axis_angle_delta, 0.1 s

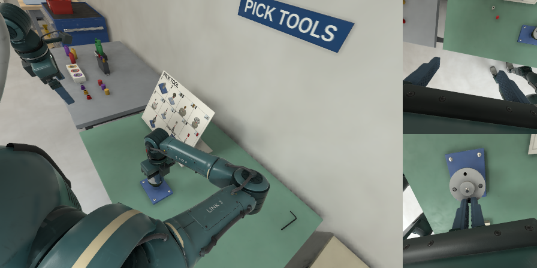R 395 -83 101, 0 0 -100, 90 -44 0, 7. L 404 254 379, 30 2 -95, -54 -82 -19, 110. Base. Camera 29 -320 747, 71 20 -68, 37 -92 11

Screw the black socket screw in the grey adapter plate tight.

right position: -0.2 0.3 0.0; rotation: 0.00 0.00 -1.00 30.0; gripper: 0.0
left position: 0.0 0.0 0.0
base: 0.0 0.0 0.0
